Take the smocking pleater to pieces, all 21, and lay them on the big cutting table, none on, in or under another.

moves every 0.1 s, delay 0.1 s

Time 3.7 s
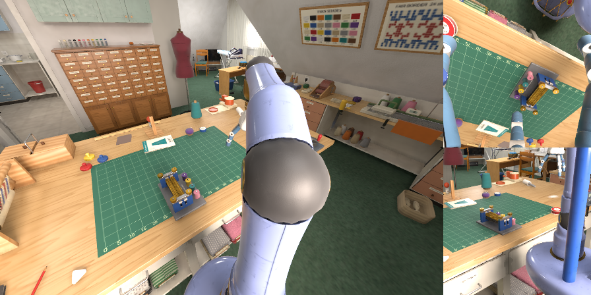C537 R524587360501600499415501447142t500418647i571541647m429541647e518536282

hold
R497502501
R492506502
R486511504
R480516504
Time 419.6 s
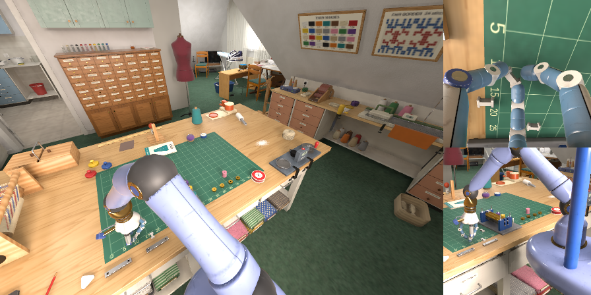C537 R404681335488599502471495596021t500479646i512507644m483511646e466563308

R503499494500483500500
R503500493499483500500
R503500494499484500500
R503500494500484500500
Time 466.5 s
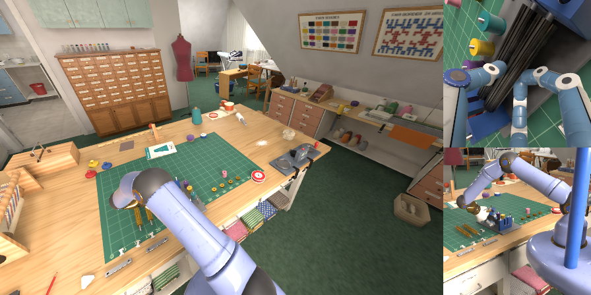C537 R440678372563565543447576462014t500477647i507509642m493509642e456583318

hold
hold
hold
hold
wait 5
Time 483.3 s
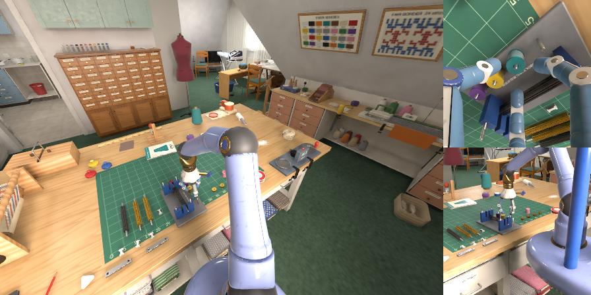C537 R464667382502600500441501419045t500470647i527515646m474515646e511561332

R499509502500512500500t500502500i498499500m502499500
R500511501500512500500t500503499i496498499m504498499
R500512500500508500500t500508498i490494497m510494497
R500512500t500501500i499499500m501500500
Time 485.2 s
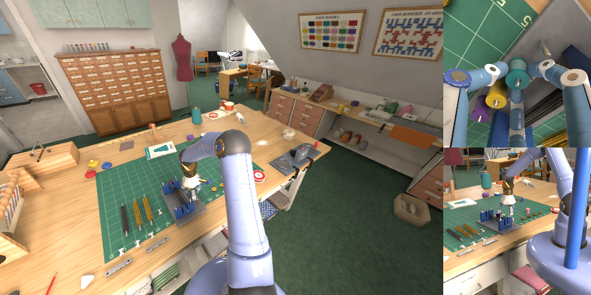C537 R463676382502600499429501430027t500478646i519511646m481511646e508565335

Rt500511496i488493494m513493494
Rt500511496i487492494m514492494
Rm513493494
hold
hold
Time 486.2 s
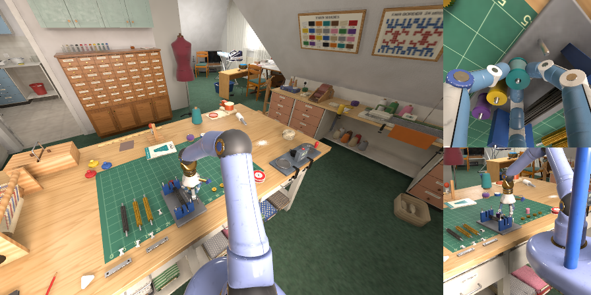C537 R463674382502600499429501430022t500481646i517510646m483509646e508564334

R500490500
R500489500
R500489500
R500489500
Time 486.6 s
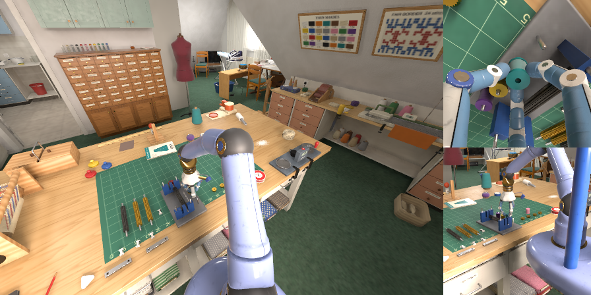C537 R463670382502600499429501430022t500481646i517510646m483509646e509562333

R500489500
R501489500
R501489500
R500488500
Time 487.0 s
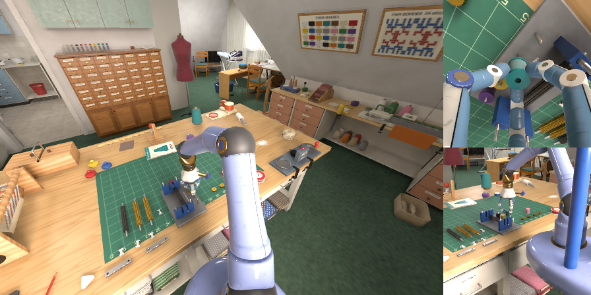C537 R464665382502600499429501430022t500482646i517510646m483509646e510560331

R501489502
R506493508
R512497515
R517501520
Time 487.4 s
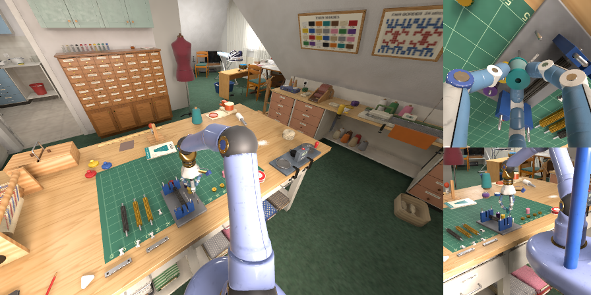C537 R465661385502600499429501430022t500482646i517510646m483509646e511560331

R519504524
R521505527
R522505528
R523505528
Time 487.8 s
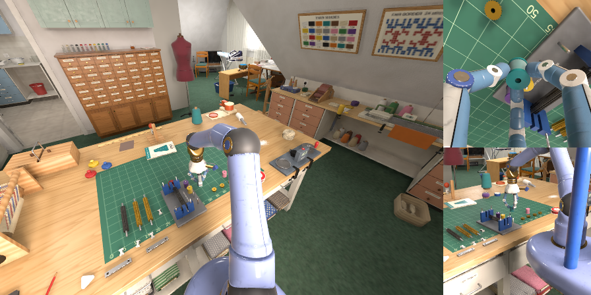C537 R474662395502600499429500430022t500482646i517510646m483509646e515565336

R523505527
R522505528
R522505528
R521509527
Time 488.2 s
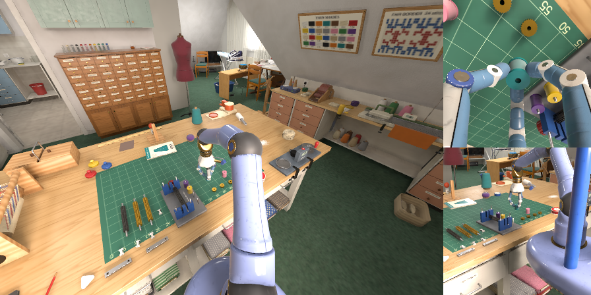C537 R482664405502600499429500430022t500482646i517510646m483509646e517571341

R519514524
R513520516
R506524508i487493494m513495494
R502523502
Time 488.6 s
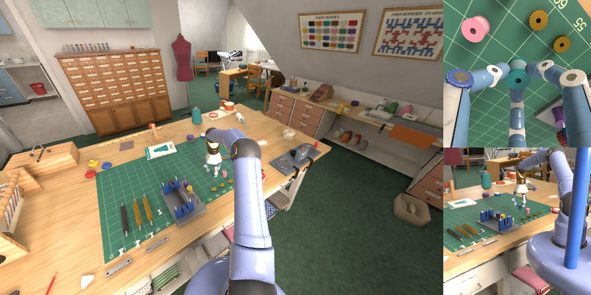C537 R490672415502600499429500430022t500482646i517510646m483509646e519581347

R500519500
R500512500
R500508500
R500505500
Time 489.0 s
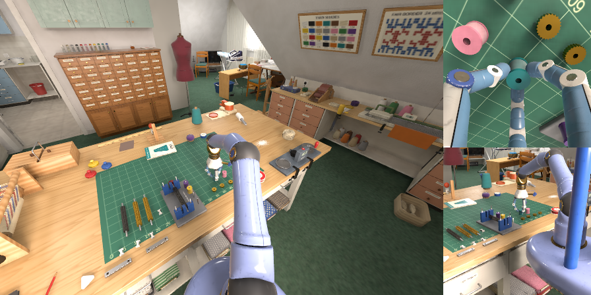C537 R490679416502600499429501430022t500482646i517510646m484510646e519584348

R500503500
hold
hold
Rt500507497i490494495m509495496
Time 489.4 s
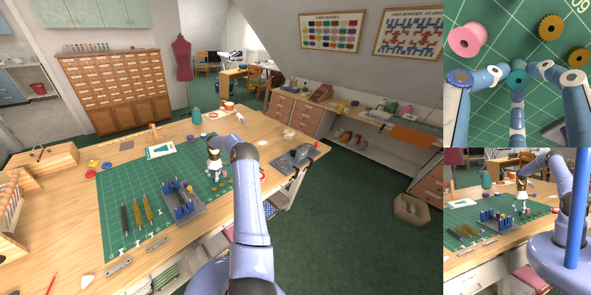C537 R490680416502600499429501430022t500482646i517510646m484510646e518584349

Rt500502499i496498499m503498499
Rt500499500i501500500m499500500
Rt500499500i501501500m499501500
Rt500498500i502501500m499501500
Rt500498500i502501500m498502500
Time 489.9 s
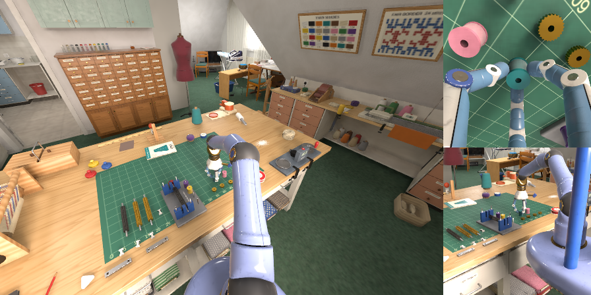C537 R490680416502600499429501430027t500479646i519511646m482511646e519584349

Rt500494500i504502500m496503500
Ri504502500
Rm496502500
Rt500498500
hold
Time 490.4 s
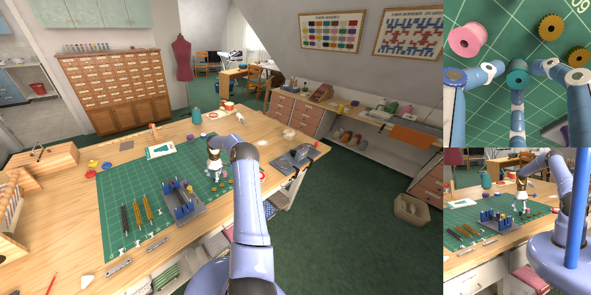C537 R490680416502600499429501430037t500474646i523514646m477514646e518584349

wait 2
R500497500
R500492500
R499485500
R498479499
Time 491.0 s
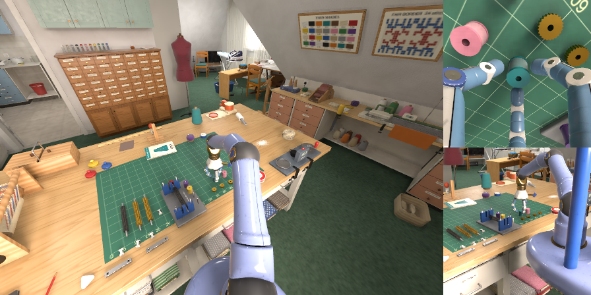C537 R490678416502600499429501430038t500473646i523514646m477514646e519583348

R493476495
R487476489
R479483483
R473490479
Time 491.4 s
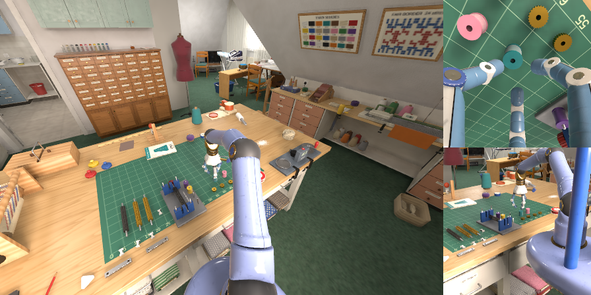C537 R486668413502600500429501430038t500473646i523514646m477514646e517576344

R469494477
R468495477
R468496477
R468496476
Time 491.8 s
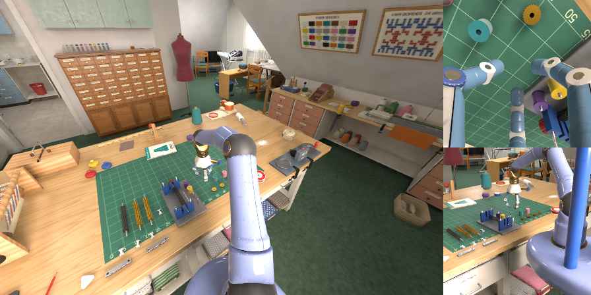C537 R473666403502600500429501430038t500473646i523514646m477514646e511570340

R469496475e490491492
R471497477
R477503483
R485509488
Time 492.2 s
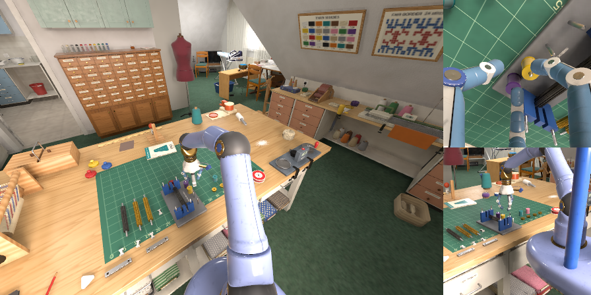C537 R460664393502600500429501430038t500473646i523514646m477514646e506567337

R494511494
R498510498
R499506500
hold
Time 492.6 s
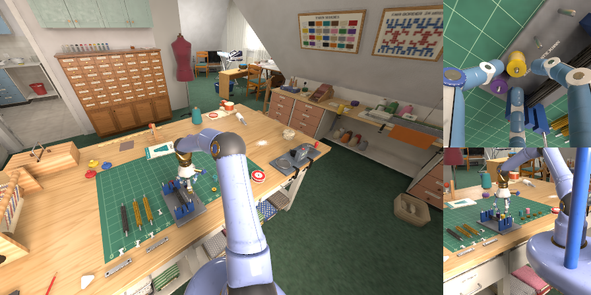C537 R457668391502600499429501430038t500473646i523514646m477514646e505568338

hold
R500504501
R499508501
R499511501
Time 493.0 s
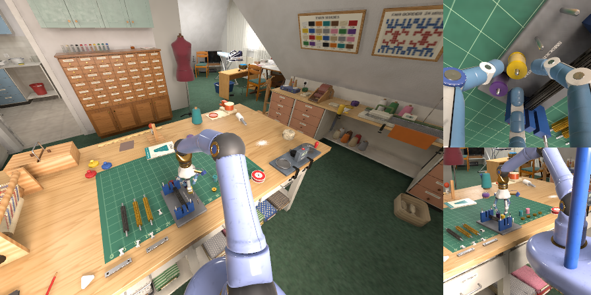C537 R457670391502600499429501430038t500473646i523514646m477514646e505569338

R500511501
R501509501
R501507500
R500506500
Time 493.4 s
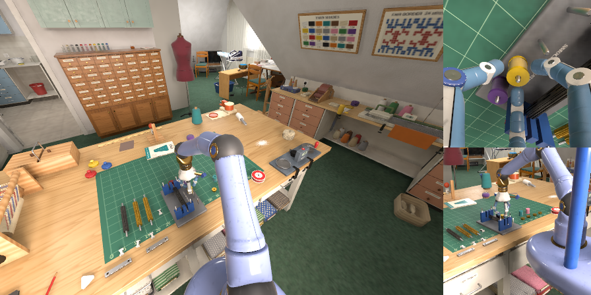C537 R457675392502600499429501430038t500473646i523514646m477514646e504572340

R500504500
R500502500
hold
hold
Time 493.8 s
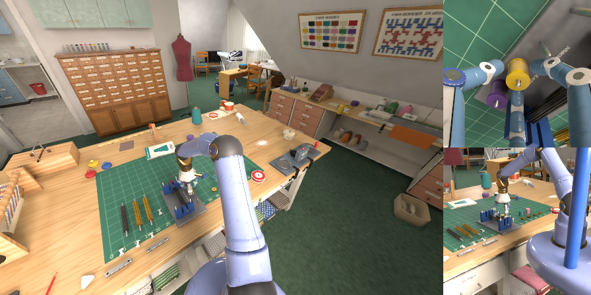C537 R457676392502600499429501430038t500473646i523514646m477514646e504572340

Rt500502500i498499500m502499500
Rt500508500i493496500m507496500
Rt500501500i498499500m502499500
Rt500504499i493496498m506496498
Rt500502500i498499500m502498500
Rt500504500i497498500m503498500
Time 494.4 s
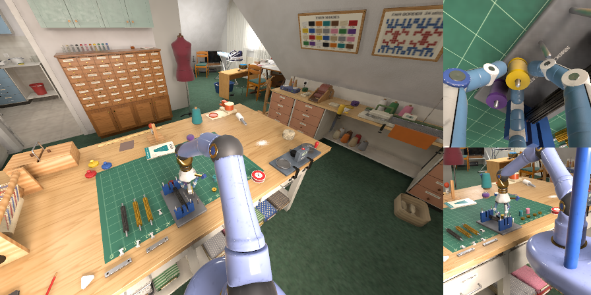C537 R457676392502600499429501430027t500478646i518511646m481511646e504572340

Rt500503501i502501501m498501501
Rt500501500i498499499m502499499
Rt500504498i493496497m507496497
Rt500505497i489494495m510494495
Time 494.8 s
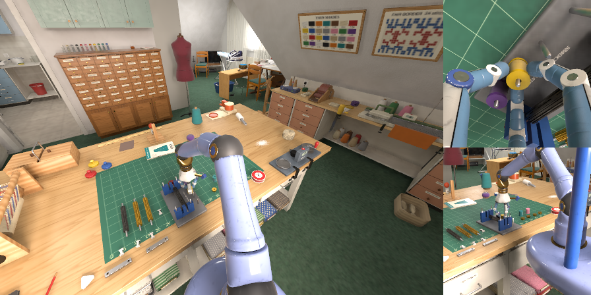C537 R457676392502600499429501430025t500480646i518510646m482510646e504572340

Rm509495496
Ri491495496
Rt500505498m508497497
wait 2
R500498500
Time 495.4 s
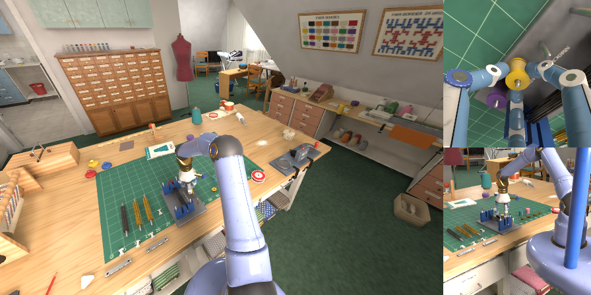C537 R457676392502600499429501430023t500481646i517510646m482510646e504572340

R500496500
R500493500
R500492500
R500491500
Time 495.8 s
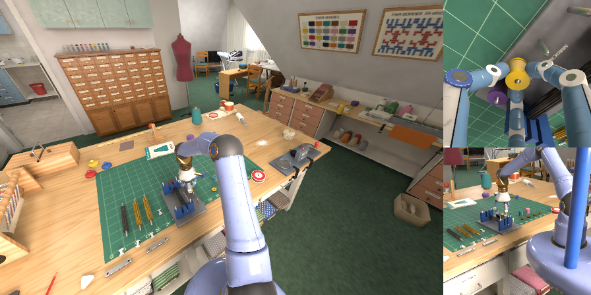C537 R457674392502600499429501430023t500481646i517510646m482510646e504571340

R500490500
R500488499
R500487499
R500488500
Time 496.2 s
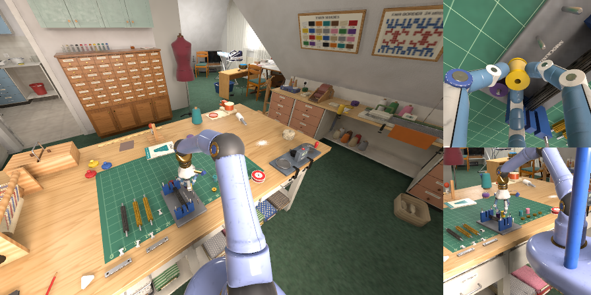C537 R457669391502600499429501430023t500481646i517510646m482510646e504569338

R500488500
R499489500
R499489500m509498497
R500490500
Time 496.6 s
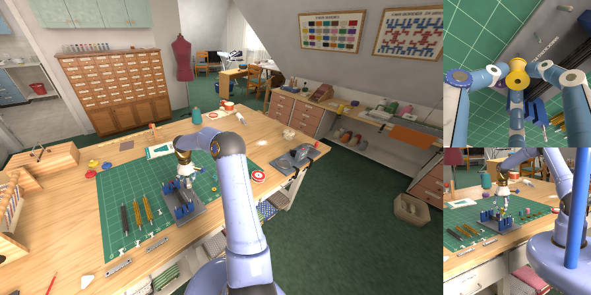C537 R457664391502600499429501430023t500481646i517510646m482510646e505567337

R502490502
R507493507
R513498512
R520503515
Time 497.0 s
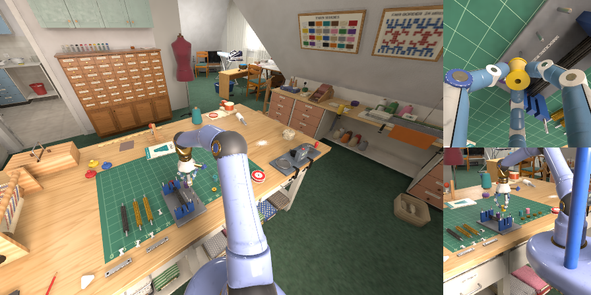C537 R460661394502600499429501430023t500481646i517509646m483510646e506567337

R524505518
R525507519
R525509521
R523513520
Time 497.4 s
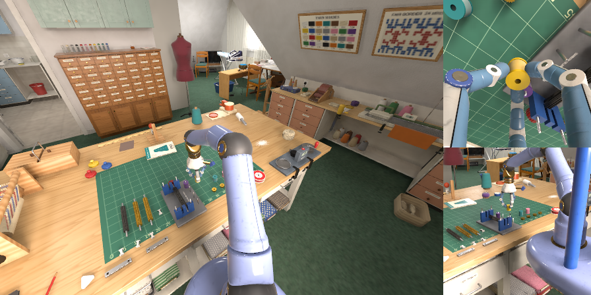C537 R470664402502600499429500430023t500481646i517509646m483510646e511571340

R521517518
R514522511
R507525505
R502522501
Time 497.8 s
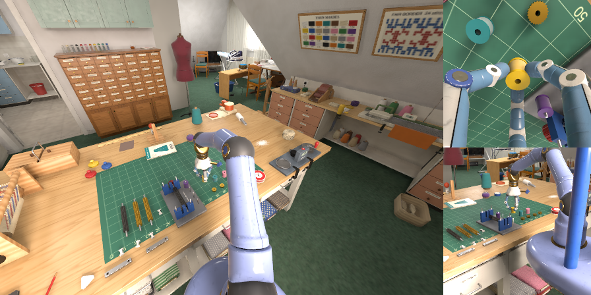C537 R476673408502600499429500430023t500481646i517509646m483510646e513577345

R500518500
R500512500
R500507500
R500504499
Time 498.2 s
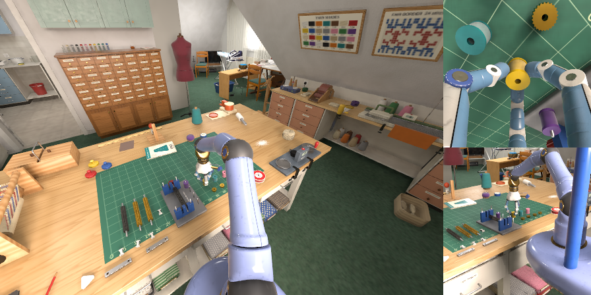C537 R476679408502600499429501430023t500481646i517509646m483510646e512580346

R500504499
Rm507497497
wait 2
Rt500504498i493497497m505498498
Rt500501499i498499499m502499499
Rt500499500i501500500m499500500
Rt500499500i501501500m499501500
